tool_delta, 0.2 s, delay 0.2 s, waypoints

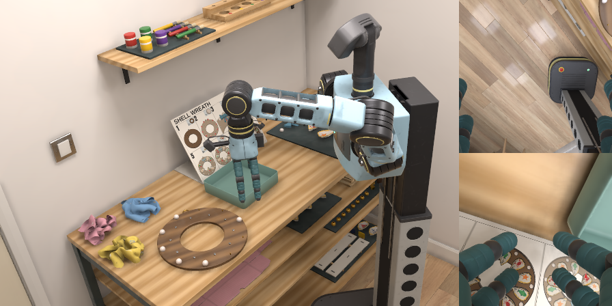R -59 1150 1923, -13 99 5, -38 0 -92, 29, tips 18 -23 131, 19 23 131, -19 23 131, -19 -23 131. L -32 718 1028, 0 100 0, -9 0 100, 112, tips 19 66 131, 19 -66 131, -19 -66 131, -19 66 131. Base. Camera 1242, -5 53 85, 99 10 0

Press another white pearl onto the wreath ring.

R499498500500499500501t500500500i500500500m500501500r500500500 L500502500500500500500 B412421501
